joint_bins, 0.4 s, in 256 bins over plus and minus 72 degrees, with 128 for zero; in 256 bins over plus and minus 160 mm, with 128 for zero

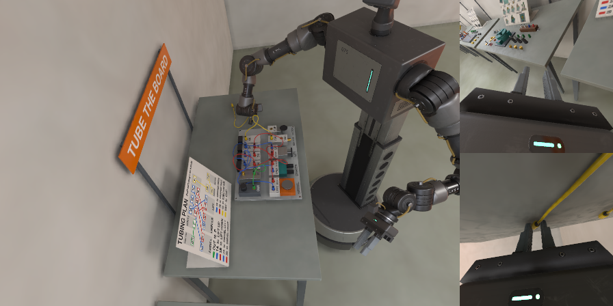R joints 61 38 -127 70 -80 -21 79, 306 -580 876, -38 -66 -64, 87 -50 0, 18. L joints -25 33 10 129 -1 -49 -1, 449 467 1086, 86 24 -45, -8 -81 -59, 28. Torso joints 946. Base. Camera 838 644 2083, -15 -62 -77, -88 43 -18

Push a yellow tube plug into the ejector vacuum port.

128 128 128 128 128 128 128 41 128 128 128 128 128 128 128 66 128 128 128 128
